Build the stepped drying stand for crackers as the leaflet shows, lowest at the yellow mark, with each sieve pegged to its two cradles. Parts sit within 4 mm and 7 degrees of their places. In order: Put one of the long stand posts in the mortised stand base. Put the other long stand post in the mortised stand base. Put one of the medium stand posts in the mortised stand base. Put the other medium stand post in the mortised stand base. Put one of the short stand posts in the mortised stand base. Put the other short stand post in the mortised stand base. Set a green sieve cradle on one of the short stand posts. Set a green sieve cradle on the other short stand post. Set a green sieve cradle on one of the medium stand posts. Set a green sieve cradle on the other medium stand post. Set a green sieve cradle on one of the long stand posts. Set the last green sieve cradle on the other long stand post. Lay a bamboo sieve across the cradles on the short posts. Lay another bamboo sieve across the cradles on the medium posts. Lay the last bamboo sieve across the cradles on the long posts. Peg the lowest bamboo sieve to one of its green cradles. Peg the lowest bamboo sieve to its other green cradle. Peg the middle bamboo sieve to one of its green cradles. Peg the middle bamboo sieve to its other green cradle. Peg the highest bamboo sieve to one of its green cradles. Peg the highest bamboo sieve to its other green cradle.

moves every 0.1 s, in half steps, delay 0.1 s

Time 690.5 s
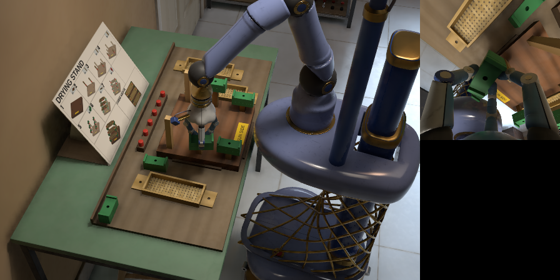C546 R490811549499600496502504600031t500469647i514514643m486514643e552696563

R493494556499528498500
R493506539499520498500
R497506520500510500500
hold
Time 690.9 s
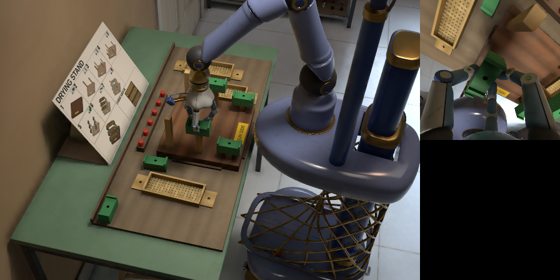C546 R488810561499600494523506597031t500469647i514514643m486514643e552695566

hold
R500498500502500499500
hold
R500500500
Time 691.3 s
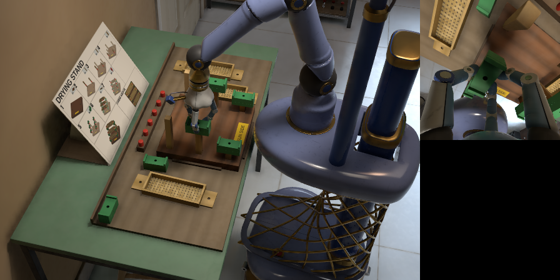C546 R488810562499600495525505597031t500469647i514514643m486514643e552695566

hold
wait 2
R502500499498500501500
R503504498
R503506498497500500500
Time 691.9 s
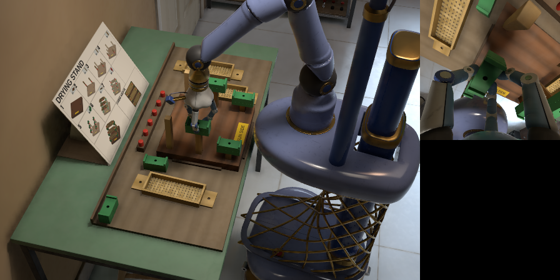C546 R488810561499600495525505597031t500469647i514514643m486514643e552695566

R502508499
R500510500
R500510500
R500510500
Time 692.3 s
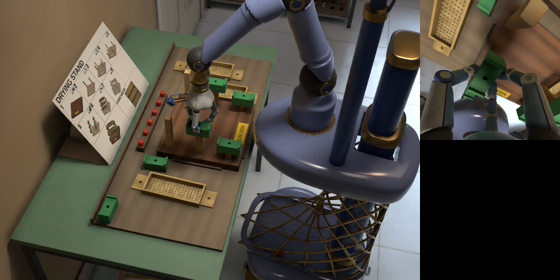C546 R488812561499600494525506597031t500469647i514514643m486514643e551695566

R500512500
R500512500
R500510500
R500506500
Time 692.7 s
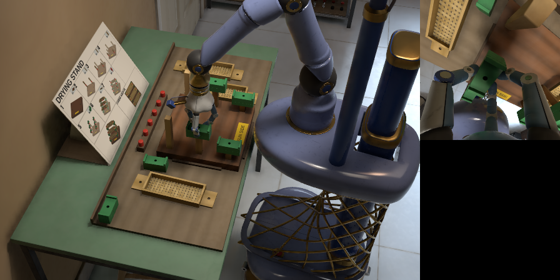C546 R488815561499600493525507597031t500469647i514514643m486514643e549696565

hold
hold
R500502500
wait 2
R500500500t500513495i497495498m503494498
Rt500505498i505499501m495499501
Rt500496500i515505504m485505504
Rt500492500i518507504m482507504
